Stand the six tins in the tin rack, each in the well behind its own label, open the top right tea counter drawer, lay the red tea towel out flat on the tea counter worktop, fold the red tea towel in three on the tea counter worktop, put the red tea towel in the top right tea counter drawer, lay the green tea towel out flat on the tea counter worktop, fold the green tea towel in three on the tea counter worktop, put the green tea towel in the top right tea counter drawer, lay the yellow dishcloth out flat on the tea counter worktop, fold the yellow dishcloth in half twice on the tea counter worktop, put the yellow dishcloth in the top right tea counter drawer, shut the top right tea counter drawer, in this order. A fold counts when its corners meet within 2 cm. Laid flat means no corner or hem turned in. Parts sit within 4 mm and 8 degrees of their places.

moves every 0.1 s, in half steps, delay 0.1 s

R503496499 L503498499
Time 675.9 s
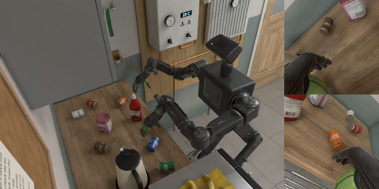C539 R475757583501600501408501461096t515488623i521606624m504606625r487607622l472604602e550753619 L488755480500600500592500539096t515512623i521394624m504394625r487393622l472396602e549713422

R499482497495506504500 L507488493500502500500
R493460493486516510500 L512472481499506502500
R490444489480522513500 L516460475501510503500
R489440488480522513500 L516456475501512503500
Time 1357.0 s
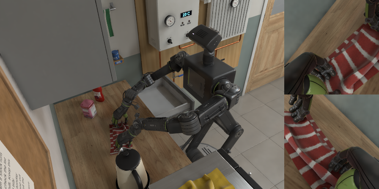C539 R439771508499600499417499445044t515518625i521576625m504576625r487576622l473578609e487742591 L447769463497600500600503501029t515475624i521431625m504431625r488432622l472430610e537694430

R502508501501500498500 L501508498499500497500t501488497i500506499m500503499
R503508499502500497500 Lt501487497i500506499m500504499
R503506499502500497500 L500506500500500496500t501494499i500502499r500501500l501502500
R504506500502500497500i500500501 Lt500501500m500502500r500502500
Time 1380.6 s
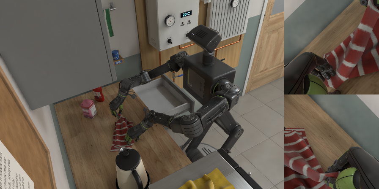C539 R436752510499600499419499441000t515540625i521553626m503548626r487547622l473549609e482734590 L459769472482598496595519524031t515476624i521430625m504430625r487429622l472427609e539696427

hold
hold
hold
hold
hold
Lt500501500
hold
hold
hold
hold
hold
hold
hold
hold
hold
hold
Lt501501500
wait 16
Lt500502500
hold
hold
hold
Lt500501501
hold
hold
hold
hold
hold
hold
hold
L502504497500498496500
L501506498502498489500
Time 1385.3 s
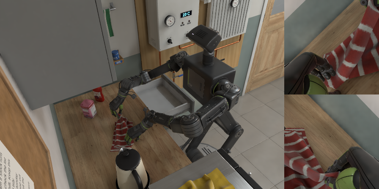C539 R436752510499600499419499441000t515540625i521553626m503548626r487547622l473549609e482734590 L459769472483598496595518525031t515476625i521430625m504430625r487429622l472427609e539695427

L499506497501500487500t500502500
L501506498502500485500
L501506498504498486500
L500506500503500488500
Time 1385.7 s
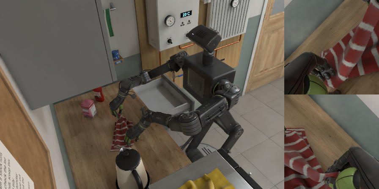C539 R436752510499600499419499441000t515540625i521553626m503548626r487547622l473549609e482734590 L459769472493600498596507526030t515475624i521430625m504430625r487429622l472427609e537694429

hold
L503502499499500497500
hold
hold
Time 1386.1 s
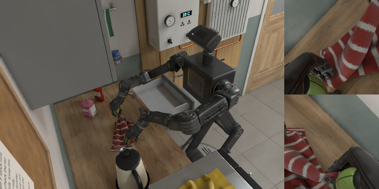C539 R436752510499600499419499441000t515540625i521553626m503548626r487547622l473549609e482734590 L458770472496600498597504526031t515476624i521431625m504430625r487429622l472427609e537693430

hold
Lt500503501
Li500499501m500500501
hold
Lt500503500
Lm500499500
hold
Lt500501500i500498500
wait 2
Lt501500500
hold
Li500498499
Lt500497500i500501500m500502500r500502500l500503500
L503504499t500495499i500503499r500507500l500507500
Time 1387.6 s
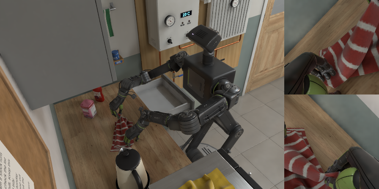C539 R436752510499600499419499441000t515540625i521553626m503548626r487547622l473549609e482734590 L459770472496600498597504526032t515477624i521430625m504430625r487430622l472428609e537693430

L501504498t501487497i500508499m500503499r500506500
L499502497t502480495i500511498m500505499r500504500
Lt502481495i500511498m500505499r500502500l500502500
L500502500t501484495i499510498m500505499r500503500l500503500
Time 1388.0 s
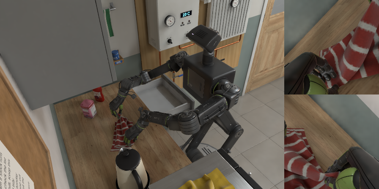C539 R436752510499600499419499441000t515540625i521553626m503548626r487547622l473549609e482734590 L458770472496600498597504526006t517459620i521440623m504436624r487436622l472434609e536694430

L500502500i499508498m500505499r500504500l500504500
L500500500t500493497i500507498m500505499r500504500l500504500
L499500497i500507498m500504500r500504500l500504500
L499502497t501493498i500508498m500503500r500503500l500503500
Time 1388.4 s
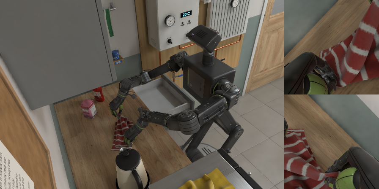C539 R436752510499600499419499441000t515540625i521553626m503548626r487547622l473549609e482734590 L457770472496600498597504526000t516453618i521444623m504442623r487441622l472439609e536694430

L499502497m500503500r500503500l500503500
L499502497t501491497i499508497m500503499r500503500l501503500
L498504499t501490496i499509497m500504499r500503500l501503500
L498504499i499510497
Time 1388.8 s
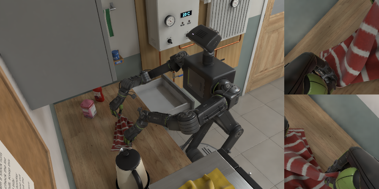C539 R436752510499600499419499441000t515540625i521553626m503548626r487547622l473549609e482734590 L456770471496600498597504526000t516452619i520445624m504444623r487445622l473443609e536694431

L499502497t502490496r500502500l500502500
Lt502489495i500510496m500503499r500502500
Li500510496m500503499l500502500
hold
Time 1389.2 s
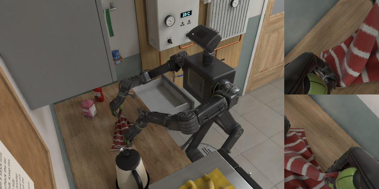C539 R436752510499600499419499441000t515540625i521553626m503548626r487547622l473549609e482734590 L456770471496600498597504526000t516452620i521446624m504446623r487447622l473446609e536694431

Lr500501500
Li499511496m501503499
hold
Lt502488495
hold
Lm500503499r500501500l500501500
hold
Lt502487494i499512495
L503498499500500500500m500503499
L503492499
L501484498m500503499r500501500
